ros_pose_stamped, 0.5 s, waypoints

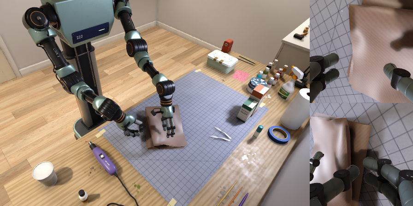R 624 -104 95, 27 47 -84, -41 -73 -54, 5, tips 0 -12 146, 12 10 147, -12 11 147. L 719 13 81, 37 -24 -90, -80 40 -44, 60, tips 0 39 146, 12 -38 147, -12 -38 147. Camera 1114 -515 916, -49 52 -70, 70 71 4
right_pose: {position: {x: 0.6245, y: -0.1044, z: 0.0948}, orientation: {x: -0.928, y: 0.243, z: -0.074, w: 0.273}}
right_gripper: {position: 0.0049}
right_thumb: {thumb_x: 0.0000, thumb_y: -0.0115, thumb_z: 0.1458}
right_index: {index_x: 0.0115, index_y: 0.0103, index_z: 0.1466}
right_middle: {middle_x: -0.0115, middle_y: 0.0106, middle_z: 0.1466}
left_pose: {position: {x: 0.7188, y: 0.0130, z: 0.0811}, orientation: {x: -0.507, y: 0.832, z: -0.203, w: 0.097}}
left_gripper: {position: 0.0595}
left_thumb: {thumb_x: 0.0000, thumb_y: 0.0387, thumb_z: 0.1455}
left_index: {index_x: 0.0115, index_y: -0.0378, index_z: 0.1467}
left_middle: {middle_x: -0.0115, middle_y: -0.0379, middle_z: 0.1466}

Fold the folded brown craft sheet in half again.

right_pose: {position: {x: 0.6245, y: -0.1044, z: 0.0947}, orientation: {x: -0.928, y: 0.243, z: -0.074, w: 0.272}}
right_gripper: {position: 0.0045}
right_thumb: {thumb_x: 0.0000, thumb_y: -0.0114, thumb_z: 0.1458}
right_index: {index_x: 0.0115, index_y: 0.0100, index_z: 0.1465}
right_middle: {middle_x: -0.0115, middle_y: 0.0102, middle_z: 0.1465}
left_pose: {position: {x: 0.7131, y: 0.0163, z: 0.1036}, orientation: {x: -0.507, y: 0.832, z: -0.203, w: 0.097}}
left_gripper: {position: 0.0599}
left_thumb: {thumb_x: 0.0000, thumb_y: 0.0386, thumb_z: 0.1455}
left_index: {index_x: 0.0115, index_y: -0.0378, index_z: 0.1461}
left_middle: {middle_x: -0.0115, middle_y: -0.0383, middle_z: 0.1467}
